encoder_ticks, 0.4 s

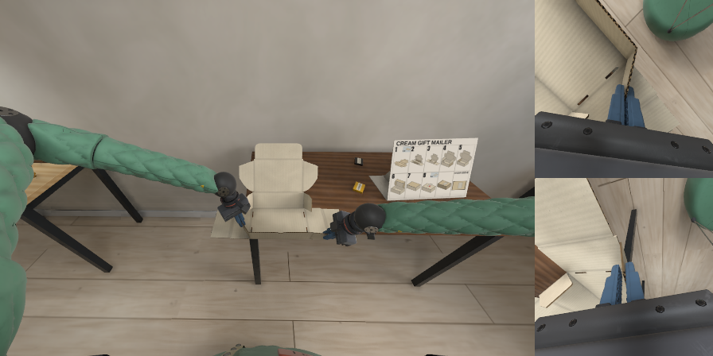R joints 90 69 -124 135 -126 41 -11, 523 -237 54, 24 38 -89, -97 7 -23, 8. L joints 97 42 -124 124 -95 51 -68, 571 105 69, -9 -21 -97, -56 82 -13, 2. Torso joints 731. Base. Head 0 41. Camera 146 -2 697, 75 0 -67, 0 -100 0
3068,2829,636,3586,613,2514,1928,8,3154,2527,634,3455,969,2631,1277,2,731,0,0,2048,2048,2518

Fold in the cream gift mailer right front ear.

3067,2829,636,3587,612,2515,1928,9,3166,2466,631,3421,1019,2687,1100,0,731,0,0,2048,2048,2518
